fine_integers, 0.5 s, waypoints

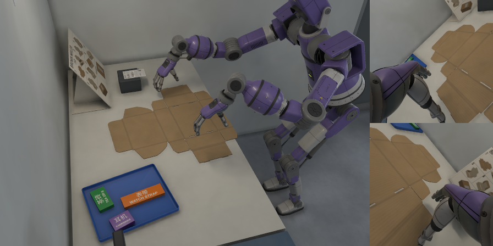R 692 -245 65, -10 -13 -99, 93 33 -14, 96, tips 15 -12 123, 21 106 124, 4 106 125, -12 107 122. L 624 233 151, -9 7 -99, -99 13 10, 96, tips 15 12 123, 21 -106 124, 4 -106 125, -13 -107 122. Base. Camera 1015 1231 1063, -21 -74 -64, -96 27 0
69235,-24548,6461,-17947,-25517,2559,9600,1509,-1200,12308,2106,10569,12422,400,10625,12528,-1250,10677,12160,62448,23334,15130,20494,-23457,-1834,9600,1502,1204,12307,2110,-10569,12423,400,-10623,12529,-1255,-10689,12155,0,0,0

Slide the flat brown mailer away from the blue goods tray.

69238,-24556,6451,-17941,-25512,2551,9600,1493,-1193,12310,2112,10562,12425,393,10616,12531,-1256,10666,12164,65575,22620,6697,19830,-23934,-2454,9600,1502,1200,12308,2110,-10567,12423,400,-10621,12530,-1255,-10690,12154,2,1,0
